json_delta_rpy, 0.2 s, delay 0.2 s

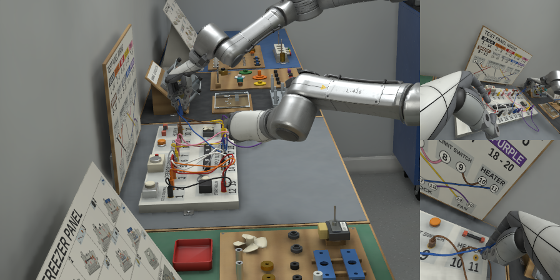R 819 -269 100, -1 0 -100, 97 -26 -1, 0, tips 17 40 135, 17 62 136, 7 49 68, -11 46 60. L 622 251 200, -12 -87 -48, -99 14 0, 12, tips 16 -30 122, 18 -71 124, 7 -47 80, -11 -43 71. Base. Camera 664 1783 734, 3 -94 -34, -100 -2 -5

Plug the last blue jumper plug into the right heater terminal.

{"right": {"position": {"x": 0.4, "y": 0.1, "z": -1.4}}}
